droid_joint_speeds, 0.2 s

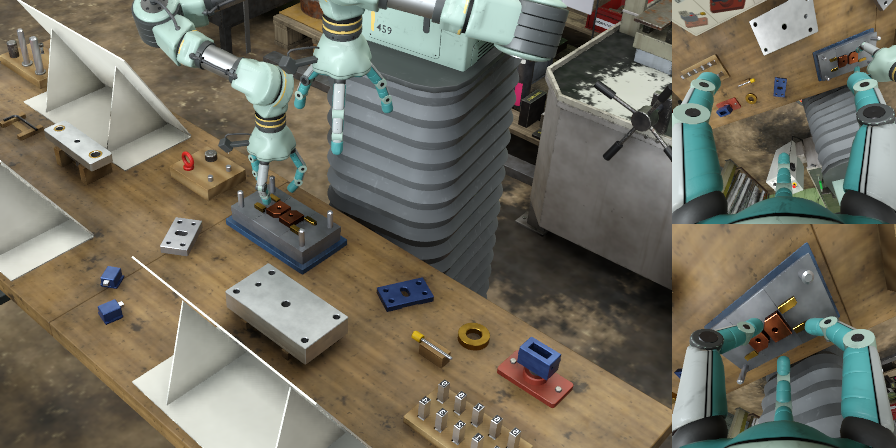R joints 78 37 -104 129 -141 96 49, 351 -141 103, 1 0 -100, -96 -29 -1, 56, tips 0 -35 147, 31 18 146, -32 18 146. L joints 115 27 -91 94 -109 123 -64, 478 110 430, 0 0 -100, 0 -100 0, 142, tips 0 82 147, 71 -41 147, -71 -41 147. Torso joints 506. Camera 1532 830 1243, -64 -44 -63, -57 82 1

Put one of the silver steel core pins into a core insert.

[0.01, 0.03, 0.02, 0.02, 0.02, 0.01, 0.02, 0.61, 0.000, 0.000, 0.000, 0.000, 0.000, 0.000, 0.000, 0.000, 0.000, 0.00, 0.00, 0.00, 0.00, 0.00, 0.00, 0.00, 0.00, 0.000, 0.000, 0.000, 0.000, 0.000, 0.000, 0.000, 0.000, 0.000, 0.000]
